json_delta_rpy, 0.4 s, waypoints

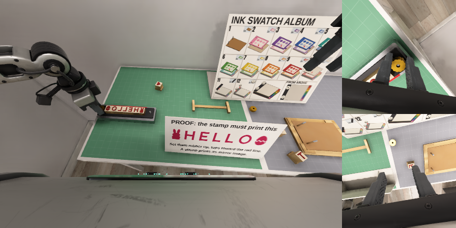R 355 -372 241, 0 0 -100, -3 -100 0, 47. L 357 283 44, 0 0 -100, 84 54 0, 24. Base. Head 0 59. Camera 108 0 418, 52 0 -86, 0 -100 0

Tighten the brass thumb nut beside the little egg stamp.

{"left": {"position": {"x": 1.2, "y": 0.1, "z": 0.5}, "rotation": {"roll": 0.0, "pitch": 0.0, "yaw": -13.0}, "grip": 0.18}, "base": {"forward": -0.2, "left": 0.0, "turn_left": 0.0}}
